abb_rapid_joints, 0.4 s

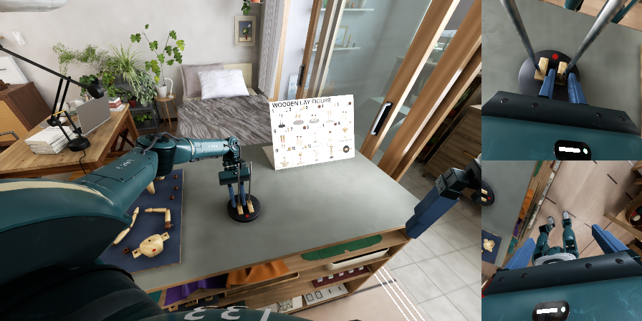R joints 95 37 -60 121 -69 115 -90, 326 -133 363, 0 0 -100, 0 -100 0, 110. L joints 69 36 -96 43 -55 94 -134, 468 275 33, -48 -49 -73, -70 71 -1, 25. Torso joints 490. Base. Head 31 38. Camera 103 44 570, 67 41 -62, 52 -86 0
T_ROB_R: MoveAbsJ [94.7,37.0,-60.4,120.8,-68.6,115.1,-90.3], vmax, fine, tool0;
T_ROB_R: g_MoveTo 110.0;
T_ROB_L: MoveAbsJ [69.3,35.6,-96.3,43.0,-54.9,93.8,-134.0], vmax, fine, tool0;
T_ROB_L: g_MoveTo 24.8;
Set_torso [490.5];
Set_base [0.0,0.0,0.0];
Set_head [31.2,38.4];

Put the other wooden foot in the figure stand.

T_ROB_L: MoveAbsJ [71.2,35.3,-96.3,40.3,-55.4,96.4,-134.1], vmax, fine, tool0;
T_ROB_L: g_MoveTo 35.0;
Set_base [-0.3,0.0,0.0];
